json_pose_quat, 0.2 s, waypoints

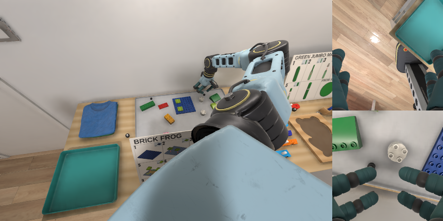R 312 -649 60, 0 1 -100, 38 93 1, 24, tips 19 -20 109, 19 20 109, -19 20 109, -19 -20 109. L 456 340 370, 0 0 -100, 0 -100 0, 112, tips 19 66 131, 19 -66 131, -19 -66 131, -19 66 131. Base. Head -48 55. Camera 101 -55 677, 38 -43 -82, -74 -67 0
{"right": {"position": [0.312, -0.649, 0.060], "rotation": [0.002, -0.192, -0.981, -0.003], "gripper": 0.024, "thumb": [0.019, -0.020, 0.109], "index": [0.019, 0.020, 0.109], "middle": [-0.019, 0.020, 0.109], "ring": [-0.019, -0.020, 0.109]}, "left": {"position": [0.456, 0.340, 0.370], "rotation": [0.000, 1.000, 0.000, -0.001], "gripper": 0.112, "thumb": [0.019, 0.066, 0.131], "index": [0.019, -0.066, 0.131], "middle": [-0.019, -0.066, 0.131], "ring": [-0.019, 0.066, 0.131]}, "base": [0.000, 0.000, 0.000], "head": [-0.837, 0.959]}

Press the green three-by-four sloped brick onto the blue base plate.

{"right": {"position": [0.275, -0.695, 0.059], "rotation": [-0.001, -0.150, -0.989, -0.001], "gripper": 0.025, "index": [0.019, 0.021, 0.109]}}
